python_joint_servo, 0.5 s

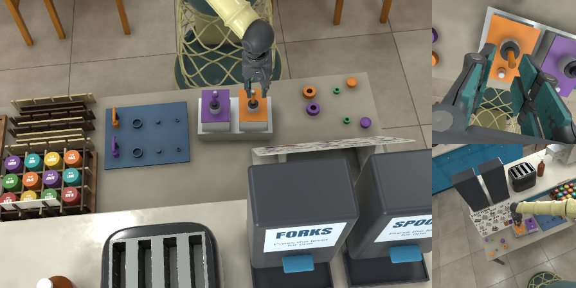R joints 147 3 38 93 -25 -62 48, 710 75 1024, 1 0 -100, -6 -100 -1, 30. Torso joints 480. Camera 1534 -13 2289, -46 -3 -89, 5 100 -5
arm.servo_j([2.557, 0.046, 0.668, 1.631, -0.439, -1.081, 0.833])
arm.gripper.move(0.030)
torso.move(0.480)

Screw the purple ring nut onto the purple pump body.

arm.servo_j([2.527, -0.078, 0.725, 1.582, -0.400, -1.054, 0.914])
arm.gripper.move(0.055)
